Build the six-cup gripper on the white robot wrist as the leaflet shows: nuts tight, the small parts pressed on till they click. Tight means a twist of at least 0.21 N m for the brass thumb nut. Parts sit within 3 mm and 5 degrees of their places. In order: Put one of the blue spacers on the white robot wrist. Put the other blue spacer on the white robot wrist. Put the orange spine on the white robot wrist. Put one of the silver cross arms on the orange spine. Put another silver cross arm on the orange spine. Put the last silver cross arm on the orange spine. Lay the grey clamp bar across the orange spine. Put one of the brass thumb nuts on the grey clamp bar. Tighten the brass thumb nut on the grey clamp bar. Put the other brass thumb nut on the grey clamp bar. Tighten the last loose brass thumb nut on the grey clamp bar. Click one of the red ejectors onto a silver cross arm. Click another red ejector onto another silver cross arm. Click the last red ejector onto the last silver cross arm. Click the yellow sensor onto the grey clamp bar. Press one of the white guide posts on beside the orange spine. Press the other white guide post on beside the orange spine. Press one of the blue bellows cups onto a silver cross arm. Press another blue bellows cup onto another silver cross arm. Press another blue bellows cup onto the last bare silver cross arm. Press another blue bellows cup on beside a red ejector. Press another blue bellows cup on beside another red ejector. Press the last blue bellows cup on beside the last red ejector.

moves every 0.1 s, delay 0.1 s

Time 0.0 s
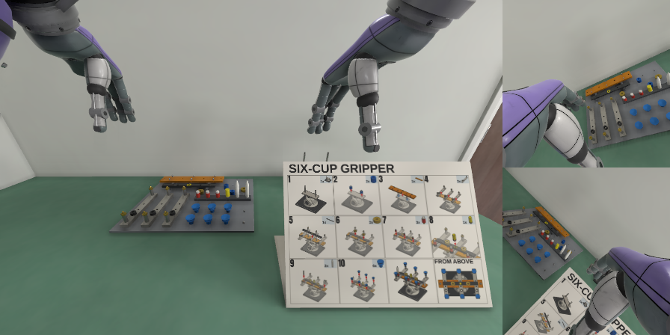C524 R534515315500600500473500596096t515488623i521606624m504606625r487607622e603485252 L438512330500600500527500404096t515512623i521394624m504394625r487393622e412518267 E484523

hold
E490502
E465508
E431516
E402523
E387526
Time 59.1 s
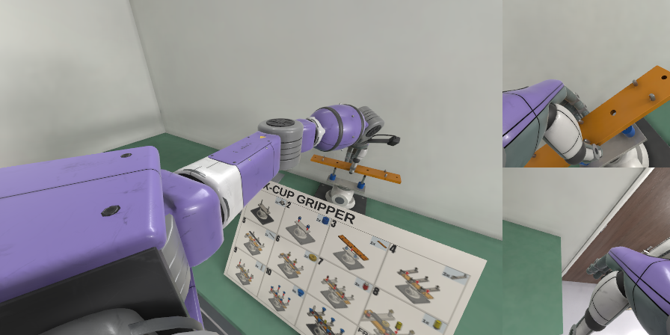C532 R601511215500600500589500545096t515488623i521606624m504606625r487607622e548480137 L598585387500600502444501417044t516483624i521424625m505424625r488424621e516537334 E563532

L500503500
hold
hold
hold
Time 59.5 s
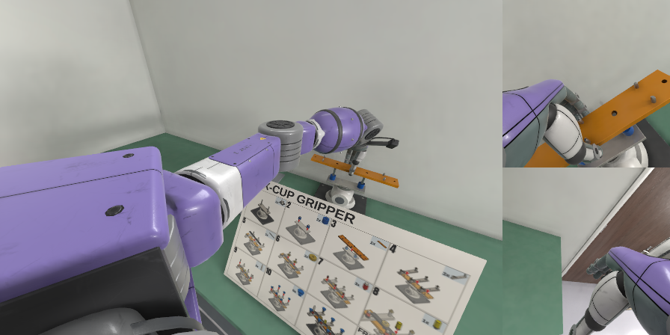C532 R601511215500600500589500545096t515488623i521606624m504606625r487607622e548480137 L598586387500600502444501417044t517483624i521424626m504424625r488425621e516538334 E563532

L501500500500502500500
L501500501500504500500
hold
Lt501463489m500511498r501504500
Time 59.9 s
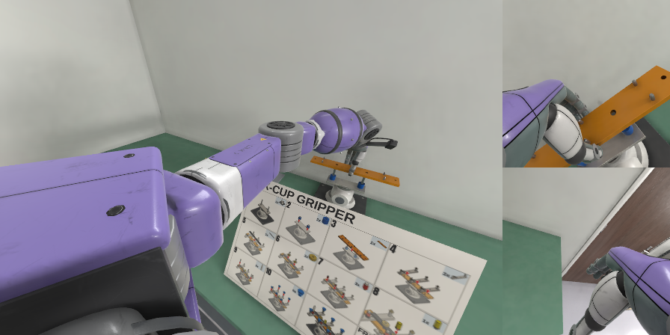C532 R601511215500600500589500545096t515488623i521606624m504606625r487607622e548480137 L598587387499600502441501419044t517483624i521424625m504424625r488425621e516538334 E563532

hold
L500497499500498500500
L500498499500499500500
hold
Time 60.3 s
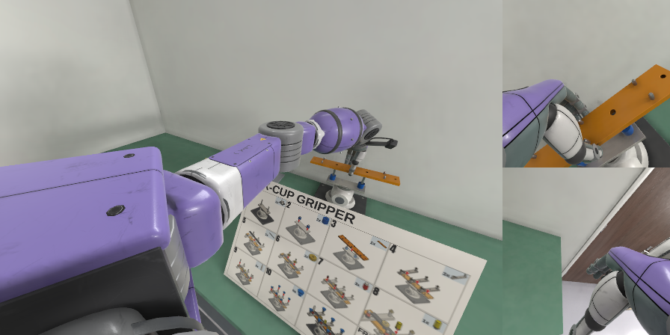C532 R601511215500600500589500545096t515488623i521606624m504606625r487607622e548480137 L598586387499600502442501418044t516483625i521424625m504424626r489424622e516538334 E563532

L500499500
Lt500464489m500511497r500505499
hold
hold
L500500500
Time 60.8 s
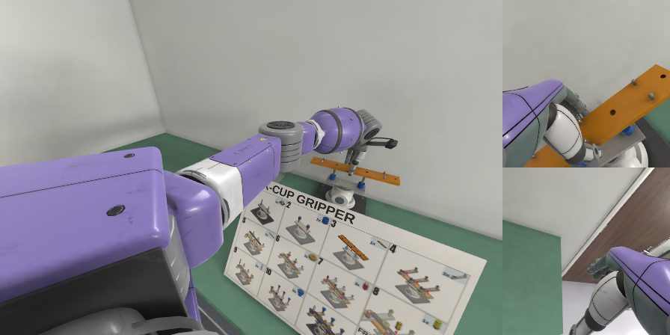C532 R601511215500600500589500545096t515488623i521606624m504606625r487607622e548480137 L599587387499600502442501419044t516483624i521424625m504424626r489424622e516538334 E563532

L499503500
L499505499
L499506499
L500505499
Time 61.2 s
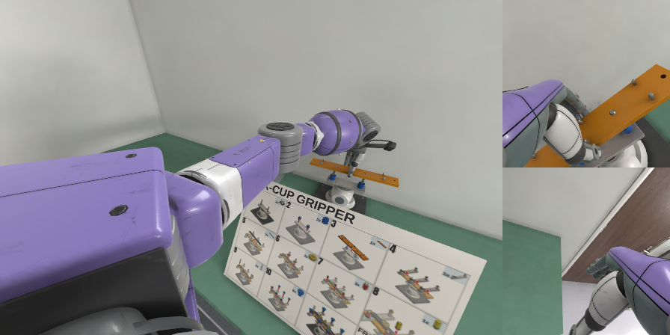C532 R601511215500600500589500545096t515488623i521606624m504606625r487607622e548480137 L598589387499600502442501419044t516483624i521424625m504424626r489424622e516539334 E563532

L500504500
L500502500
hold
hold
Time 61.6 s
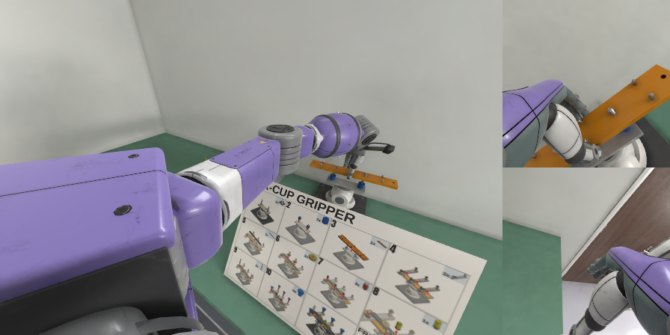C532 R601511215500600500589500545096t515488623i521606624m504606625r487607622e548480137 L598591387500600502442501419044t516483624i521424625m504424626r489424622e516540334 E563532

hold
L499501499
L499505499
L499507500
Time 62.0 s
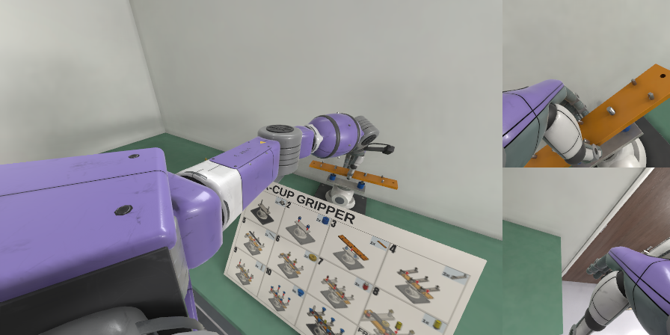C532 R601511215500600500589500545096t515488623i521606624m504606625r487607622e548480137 L598591387500600502442501419044t516483624i520424625m504424626r489424622e516541334 E563532

L500507500
L500507499
L500507499
L500507499
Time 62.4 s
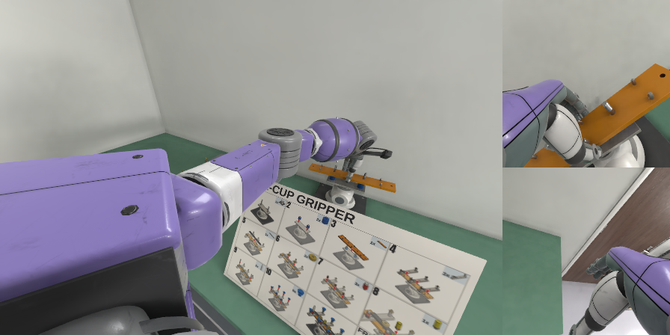C532 R601511215500600500589500545096t515488623i521606624m504606625r487607622e548480137 L598595387500600502442501419044t516483624i520424625m504424626r489424622e516542334 E563532

L500506499
L500503500
hold
hold
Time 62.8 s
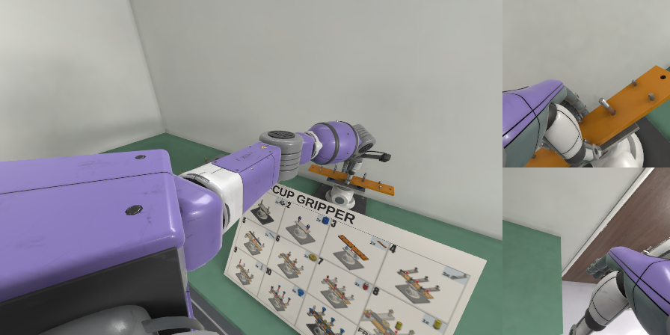C532 R601511215500600500589500545096t515488623i521606624m504606625r487607622e548480137 L598597387500600502442501419044t516483624i520424626m504424626r489425622e516544333 E563532

hold
L500501500t499481496i500511498m500506498r500502500
Lt500499500i500500501m500500501r500500501
Lt500501500i500499500m500499500r500499500
Lt500501500i500499500m500498500r500498500
Lt500501500i500498500m500498500r500498499
Lt500502500i500498500m500497500r500497500
